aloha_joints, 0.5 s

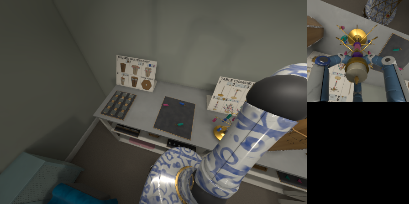R joints -2 24 -40 93 16 69 -123, 468 -218 1107, -1 0 -100, 15 99 0, 19, tips 0 -21 133, 14 6 134, -14 7 135. Torso joints 589. Base. Head 20 52. Camera 12 176 1607, 58 21 -79, 34 -94 0
[-0.033, 0.427, -0.693, 1.620, 0.284, 1.202, -2.142, 0.13, 0.000, -0.021, 0.133, 0.014, 0.006, 0.134, -0.014, 0.007, 0.135, 0.589, 0.000, 0.000, 0.000, 0.348, 0.908]

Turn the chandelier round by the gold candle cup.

[-0.138, 0.451, -0.847, 1.602, 0.348, 1.246, -1.537, 0.03, 0.000, -0.016, 0.130, 0.004, 0.002, 0.127, -0.003, 0.002, 0.127, 0.591, 0.000, 0.000, 0.000, 0.347, 0.908]
